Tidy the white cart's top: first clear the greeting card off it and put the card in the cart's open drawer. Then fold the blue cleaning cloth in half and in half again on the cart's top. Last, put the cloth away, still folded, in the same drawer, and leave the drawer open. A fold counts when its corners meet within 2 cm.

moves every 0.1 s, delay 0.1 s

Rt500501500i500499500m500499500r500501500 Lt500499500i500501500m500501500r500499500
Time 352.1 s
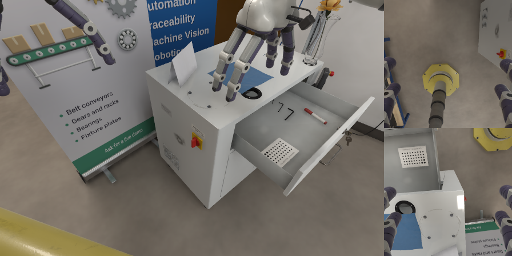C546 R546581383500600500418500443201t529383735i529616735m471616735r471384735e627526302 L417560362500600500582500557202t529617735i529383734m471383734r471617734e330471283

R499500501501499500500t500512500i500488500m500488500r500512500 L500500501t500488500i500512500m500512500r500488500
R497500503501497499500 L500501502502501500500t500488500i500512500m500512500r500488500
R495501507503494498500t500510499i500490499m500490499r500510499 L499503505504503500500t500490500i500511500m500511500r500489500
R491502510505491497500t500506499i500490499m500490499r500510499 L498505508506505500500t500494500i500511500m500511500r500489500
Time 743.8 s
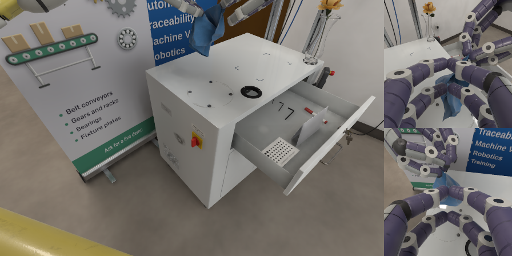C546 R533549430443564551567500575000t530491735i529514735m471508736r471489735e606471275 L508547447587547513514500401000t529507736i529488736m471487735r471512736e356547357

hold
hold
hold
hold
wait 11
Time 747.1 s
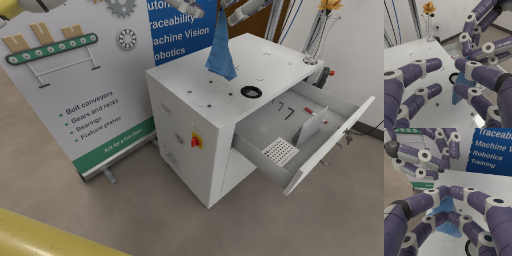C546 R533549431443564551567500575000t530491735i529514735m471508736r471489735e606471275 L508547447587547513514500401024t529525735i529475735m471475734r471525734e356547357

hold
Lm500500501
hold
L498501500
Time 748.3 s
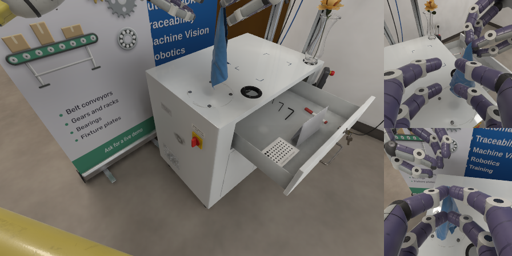C546 R532549431440558556568499573000t530491735i529513735m471508736r471489735e612472274 L499550448588546512514500401024t529525735i529475735m471475735r471525735e352550355

R498502499511502511500e551524499 L483512499500502496500
R499502499511502512500e559537503 L484513497500502496500
R500503500511502513500e564550507 L484516496500503495500
R499502499510503512500 L485516496500503495500
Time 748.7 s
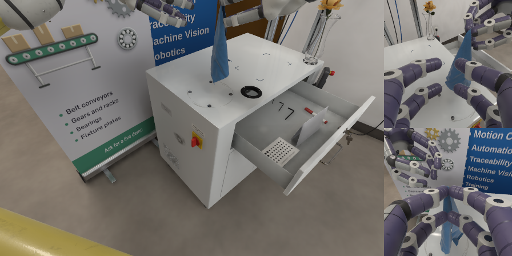C546 R531549431436539566571499570000t530491735i529513735m471508736r471489735e630481273 L492554447590541511511500401024t529525735i529475735m471475735r471525735e345556352

R499501498508505510500 L485518496500503495500
R499499496506507507500 L487517495500503494500
R498497495503509504500e531544505 L488518495500503494500
R496495494500512502500e515525504 L490518494500504495500
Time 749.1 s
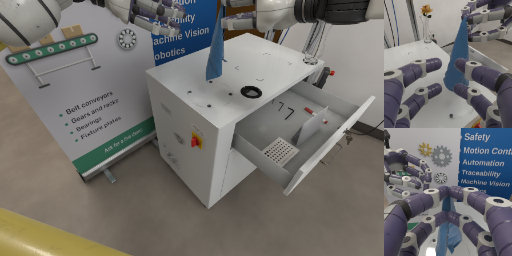C546 R531549431440525576578499562000t530491736i529513735m471508736r471489735e651502276 L486562445594534507508500400024t529525735i529475735m471475735r471525735e339564349

R496496493498514500500e502507503 L493519494500504495500
R495496492498514499500e492496504 L496520493500503495500
R494496493497514498500e485486503 L499520493500503495500
R494495493495512497500e477474500 L501521492500503495500
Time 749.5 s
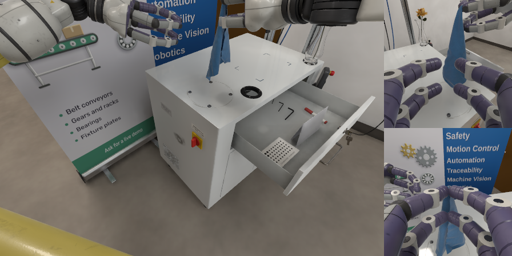C546 R530548428457528586589501545000t530491735i529513735m471508736r471489735e653506277 L483570442596527503503500400024t529525735i529475735m471475735r471525735e336572346

R496495494493509496500e472462495 L501520492500503495500
R497495493491505495500e468452488 L502520492499503496500
R498493493489501494500e467450483 L502517494499503496500
R500493494488499494500e473461485 L501512496500502497500
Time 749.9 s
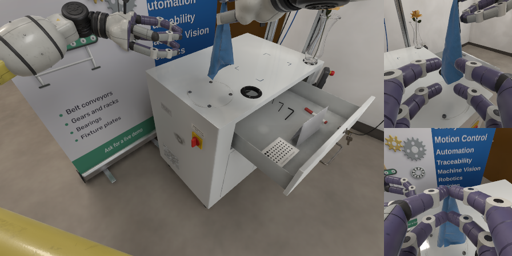C546 R529546425468539587594499535000t530491735i529513735m471508736r471489735e643493276 L484578438598521499499500400024t529525735i529475735m471475735r471525735e335580344

R500493495488498495500e482478492 L501509497500502498500
R500493495487497495500e489491499 L501506497
R499494495486496494500 L501505498500501499500
R498494495486496494500 L500503499
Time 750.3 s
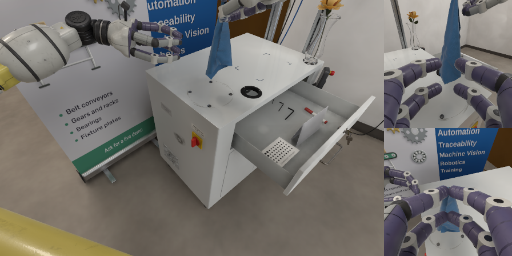C546 R529544422468556577592499539000t530491736i529513735m471508736r471489735e636483272 L484581437598518497497500400024t529525735i529475735m471475735r471525735e335584344

R498495495487496495500
R499497496491497497500
R499498498494499498500
R499500500497500499500
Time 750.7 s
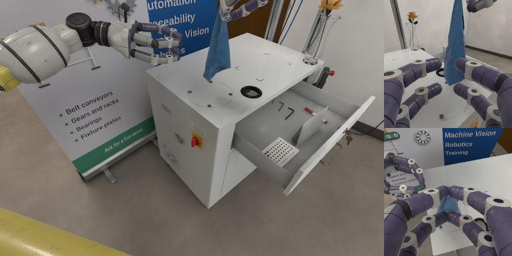C546 R529542420468569565590500544000t530491735i529513735m471508736r471489735e634486276 L484582437598517497497500400024t529525735i529475735m471475735r471525735e335585344

L500500500
R501500500500500500500
hold
hold
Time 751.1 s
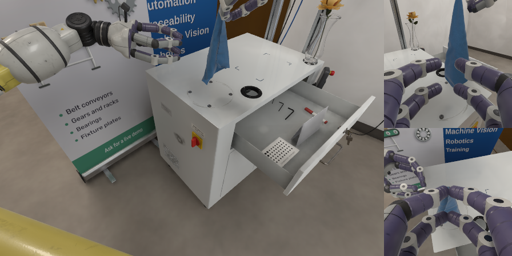C546 R528542420469571563590500544000t530491735i529513735m471508736r471489735e632487278 L484582437598517497497500400024t529525735i529475735m471475735r471525735e335585344

hold
hold
hold
hold
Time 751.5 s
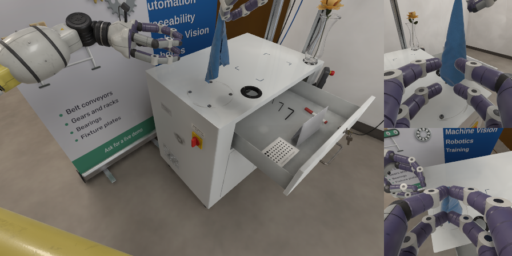C546 R528542420469571563590500544000t530491735i529513735m471508736r471489735e632487277 L484582437598517497497500400024t529525735i529475735m471475735r471525735e335585344

hold
hold
hold
hold
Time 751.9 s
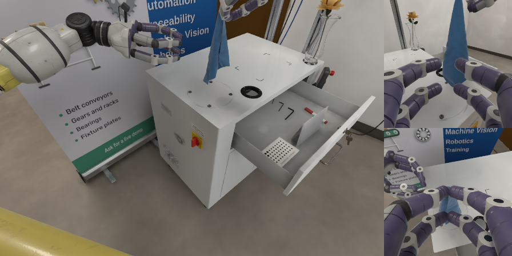C546 R528542420469571563590500544000t530491736i529513735m471508736r471489735e633487277 L484582437598517497497500400024t529525735i529475735m471475735r471525735e335585344

hold
hold
hold
hold
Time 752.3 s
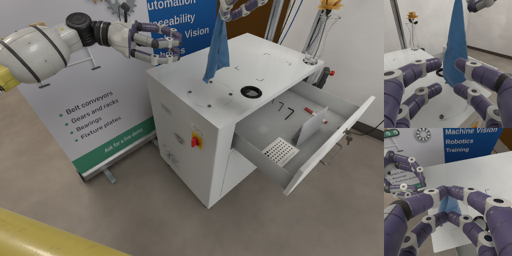C546 R528542420469571564590500544000t530491736i529513735m471508736r471489735e633487277 L484582437598517497497500400024t529525735i529475735m471475735r471525735e335585344

hold
hold
hold
hold
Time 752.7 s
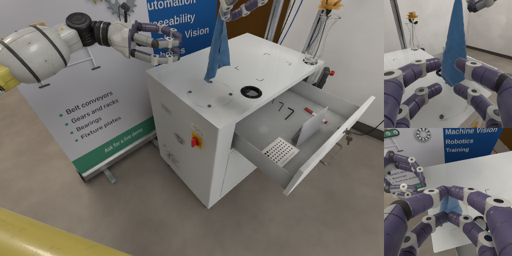C546 R528542420469571564590500544000t530491736i529513735m471508736r471489735e633487277 L484582437598517497497500400024t529525735i529475735m471475735r471525735e335585344

hold
hold
hold
hold
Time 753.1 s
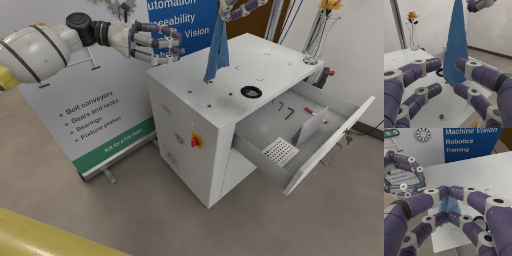C546 R528542420469571564590500544000t530491736i529513735m471508736r471489735e632487277 L484582437598517497497500400024t529525735i529475735m471475735r471525735e335585344

hold
hold
hold
hold
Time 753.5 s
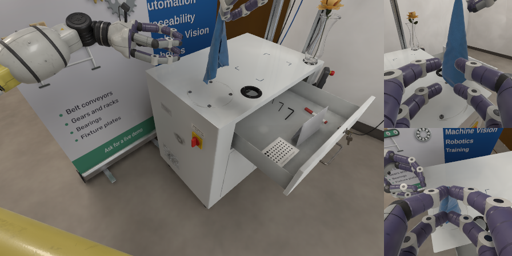C546 R528542420469571564590500544000t530491736i529513735m471508736r471489735e632487277 L484582437598517497497500400024t529525735i529475735m471475735r471525735e335585344

hold
hold
hold
hold
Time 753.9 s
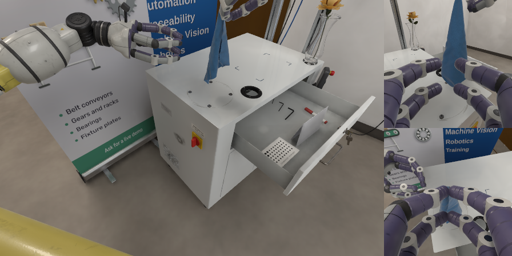C546 R528542420469571564590500544000t530491736i529513735m471508736r471489735e632487277 L484582437598517497497500400024t529525735i529475735m471475735r471525735e335585344

hold
hold
hold
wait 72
R500500498499500499500 L499501498
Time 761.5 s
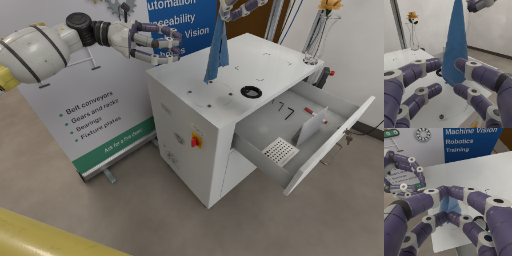C546 R528542420469571563590500544000t530491736i529513735m471508736r471489735e632487277 L484582437598517497497500400024t529525735i529475735m471475735r471525735e335585344

R499499496497500498500 L497501497
R497498493495500497500 L494502494500499499500
R496498489492499496500 L491503491500498499500
R494497486490499495500 L488505488500497499500e481499485
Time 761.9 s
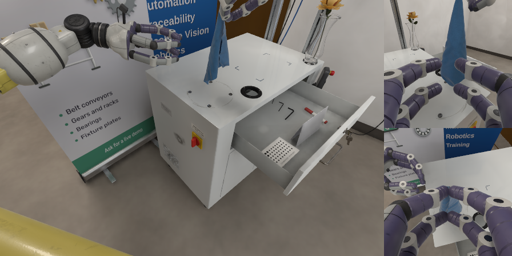C546 R528542417471575559590500545000t530491736i529513735m471508736r471489735e631486278 L483582435599517498498500400024t529525735i529475735m471475735r471525735e333585342

R494497484489499494500 L487506487500498498500e480499483
R493497483488499493500 L486506486500498498500
R493497483487499493500 L486506486500498498500
R493497483487500492500 L487505485500498498500
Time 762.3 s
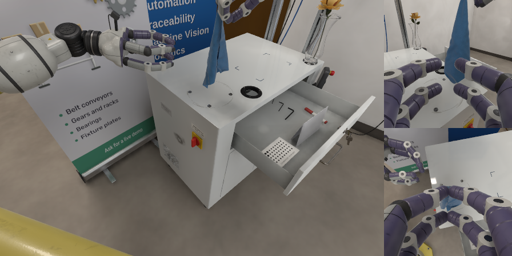C546 R526541409476586546589500547000t530491735i529513735m471508736r471489735e623485281 L477584429599514502502500400024t529525735i529475735m471475735r471525735e324585335

R494498484488499492500e464494508 L488506484500498498500
R492498484488498492500 L488507482500498498500
R493498485488498492500 L490506480500498499500
R494499487488498492500 L492506478500497499500e483507477
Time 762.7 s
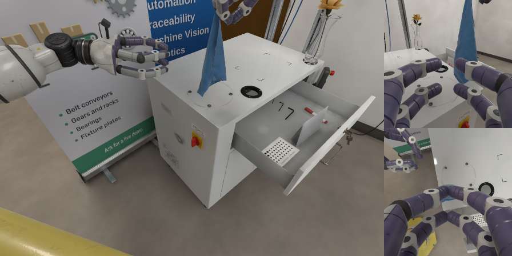C546 R523540401483594529587500549000t530491735i529513735m471508736r471489735e610483285 L472587422599512507507501400024t529525735i529475735m471475735r471525735e316585326

R494500488488498492500 L494507476500497498500e484511476
R494501489488498492500 L494508475500498498500e484508476
R493501489488497492500 L494507475500498498500e486506478
R494501490490497492500 L495506478500498499500e488505480
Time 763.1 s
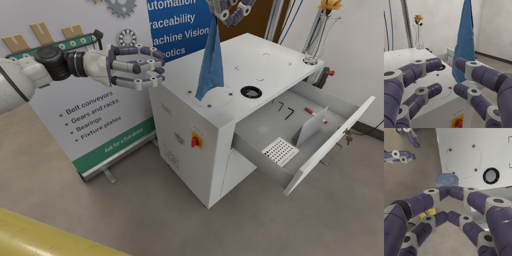C546 R522540396491599512585501552000t530491735i529513735m471508736r471489735e595485290 L469590412599510512512500401024t529525735i529475735m471475735r471525735e308588316

R495501491491498493500 L497505481500499499500e491505484
R497501494494499494500 L497503488e494505489
R498502497496499496500 L498502493500500499500e498506494
R499501498
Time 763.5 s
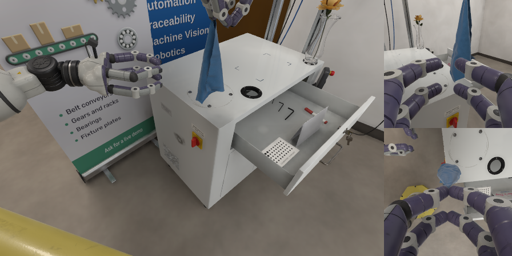C546 R520540392498600501584501555000t530491735i529513735m471508736r471489735e582489294 L467592405599509515515500401024t529525735i529475735m471475735r471525735e303589308

hold
hold
R500500500500500499500 L500501500
R500500500
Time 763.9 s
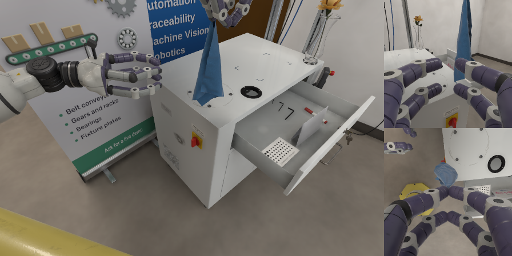C546 R520541391500600500583500555000t530491735i529513735m471508736r471489735e579489294 L467592405599508514514500401024t529525735i529475735m471475735r471525735e303590307

hold
R501500501
hold
hold
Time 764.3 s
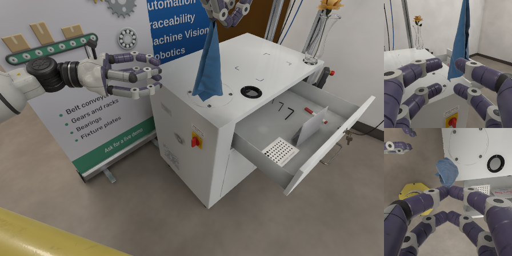C546 R520541391500600500583500555000t530491735i529513735m471508736r471489735e578489294 L467592405599508514514500401024t529525735i529475735m471475735r471525735e303590307

R500501500
hold
hold
hold
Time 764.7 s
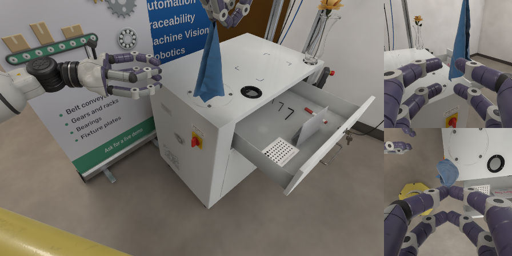C546 R520541391500600500583500555000t530491735i529513735m471508736r471489735e579490294 L467592405599508514514500401024t529525735i529475735m471475735r471525735e303590307

hold
hold
hold
hold
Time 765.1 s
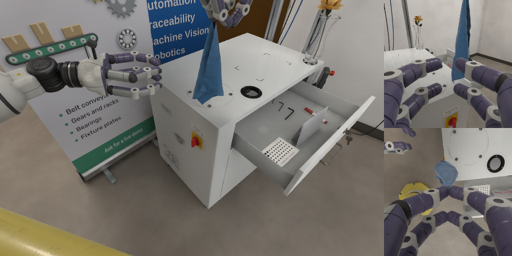C546 R520541391500600500583500555000t530491735i529513735m471508736r471489735e579490294 L467592405599508514514500401024t529525735i529475735m471475735r471525735e303590307

hold
hold
hold
hold
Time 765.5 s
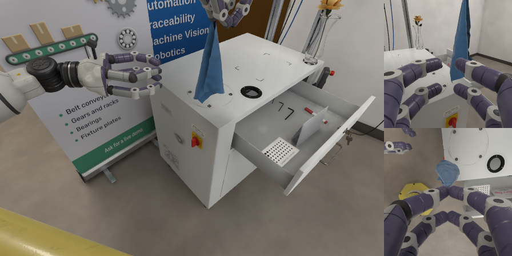C546 R520541391500600500583500555000t530491735i529513735m471508736r471489735e579490294 L467592405599508514514500401024t529525735i529475735m471475735r471525735e303590307

hold
hold
hold
hold
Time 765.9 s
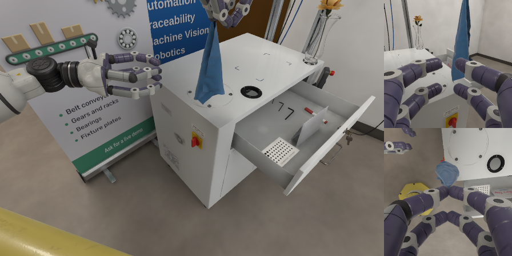C546 R520541391500600500583500555000t530491735i529513735m471508736r471489735e579490294 L467592405599508514514500401024t529525735i529475735m471475735r471525735e303590307

hold
hold
hold
hold
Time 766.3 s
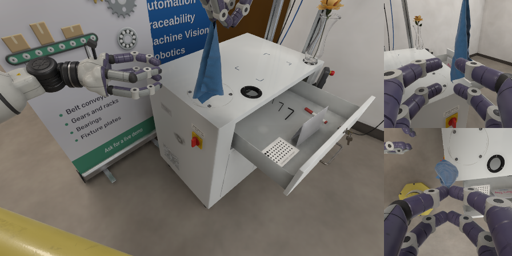C546 R520541391500600500583500555000t530491735i529513735m471508736r471489735e579490294 L467592405599508514514500401024t529525735i529475735m471475735r471525735e303590307

hold
hold
hold
hold
hold
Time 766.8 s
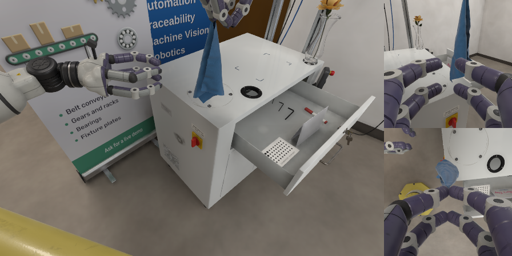C546 R520541391500600500583500555000t530491735i529513735m471508736r471489735e579490294 L467592405599508514514500401024t529525735i529475735m471475735r471525735e303590307

hold
hold
hold
hold
hold
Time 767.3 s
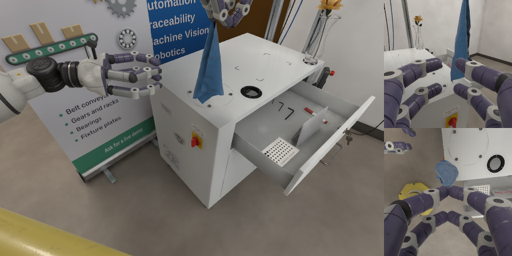C546 R520541391500600500583500555000t530491735i529513735m471508736r471489735e579490294 L467592405599508514514500401024t529525735i529475735m471475735r471525735e303590307

hold
hold
hold
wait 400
R501500501 L503501498499498500500t500498499i500501499m500502499r500499499
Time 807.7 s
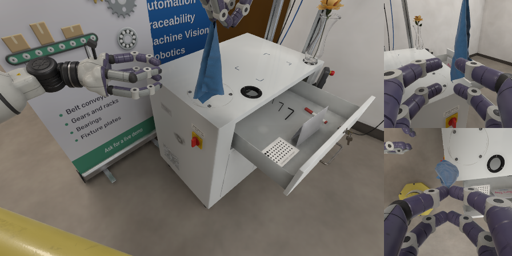C546 R520541391500600500583500555000t530491735i529514735m471508736r471489735e579490294 L467592405599508514514500401024t529525735i529475735m471475735r471525735e303590307

R503501502 L507501496499496499500t500495498i500506498m500507498r500494498e499504496
R506502504 L513502493499493497500t500497500i500503500m500503500r500497500e498510492
R508503506 L518502491498490496500t500496499i500505499m500506498r500495499e498511491
R510503508 L523503488498487494500t500501501i500498501m500499501r500502501e498508492
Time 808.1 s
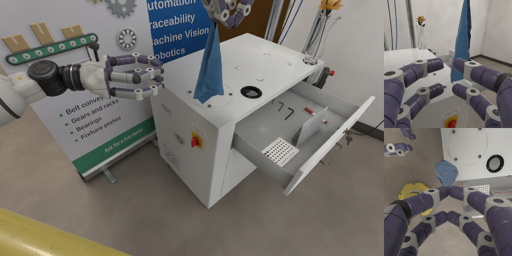C546 R521541392500600500583500555000t530491735i529514735m471508736r471489735e579490295 L470592403598507519520499402017t529521734i529479733m471480734r471521733e303592306

R511503509 L525502485498486494500i500499501r500501501e499504496
R510504509 L524503486497486494500m500497501e500500501
R509505508 L522502488497488494500
R509504508 L522501488498489494500
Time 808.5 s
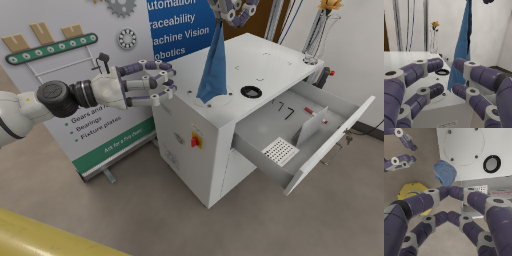C546 R526542396500600500583501555000t530491735i529514735m471508736r471489735e579493297 L480593399592500538538493408018t529522735i529478734m471479735r471522735e302594305

R509503507 L523502488498488495500
R509503507 L525503488498487495500
R509503507 L527504490497487495500e525513530
R507503507 L529505491497486494500e536525535
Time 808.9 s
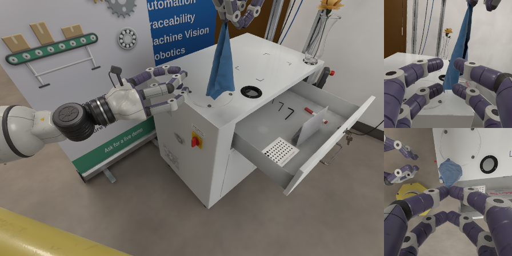C546 R530544399500600499583500555000t530491735i529514735m471508736r471489735e579495298 L490593395583494555554486417018t529522735i529478735m471478734r471522735e308594313

R505502506 L531503494497485494500e545530540
R504502504 L533504495497485494500e555530545
R504501503 L533503497497485494500e562525547
R503501503 L533503497497485494500e569523546
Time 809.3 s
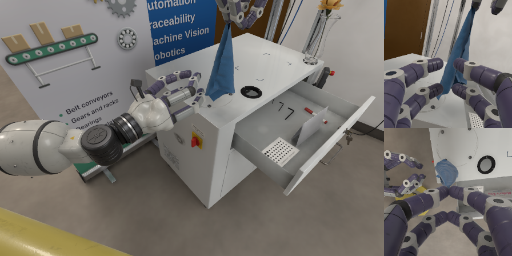C546 R532545401500600499583500555000t530491735i529514735m471508736r471489735e578497299 L502595393569490572568477431018t529522735i529478735m471478734r471522735e326605328

R503501503 L529502498497487495500e567523536
R502501502 L525502498497488496500e562520529
R502501502 L518502498498491497500e548511522
L513501499499494498500e533503516
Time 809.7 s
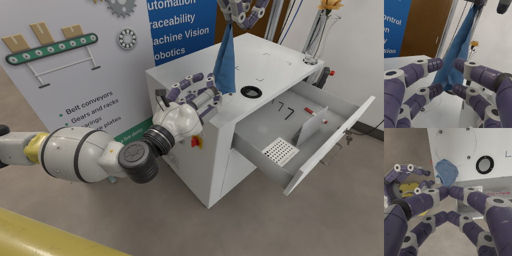C546 R534546402500600499583500555000t530491735i529514735m471508736r471489735e578497299 L513596392553488584578468446018t529522735i529478735m471478734r471522735e353615344

L506501500499497499500e518499509
L502499500e507499503
hold
hold
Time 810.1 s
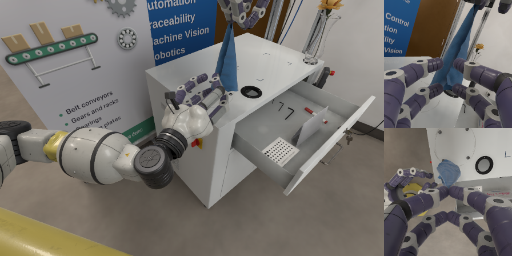C546 R534546403500600500583500555000t530491735i529514735m471508736r471489735e578497299 L516596392548488587580466451018t529522735i529478735m471478734r471522735e362616348

hold
hold
L500500500
R500500500
